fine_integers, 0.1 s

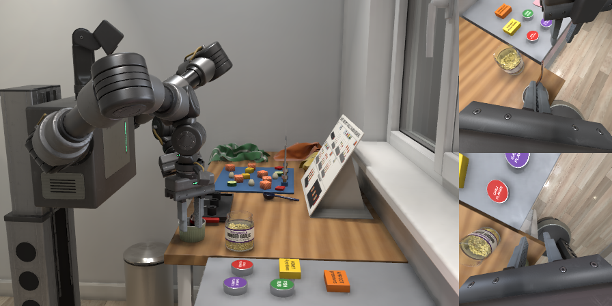R 400 -268 103, 0 0 -100, -71 -71 0, 32. L 374 -118 131, 39 -48 -78, -89 -43 -19, 2. Base. Camera 613 -1344 511, -11 97 -21, 99 11 0
39989,-26813,10252,29011,-12030,-16,3221,37395,-11809,13136,23261,-15642,9339,154,0,0,0

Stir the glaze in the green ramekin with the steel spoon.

39986,-26791,10234,29010,-12029,-14,3221,37412,-11817,13144,23261,-15642,9340,0,4,0,3
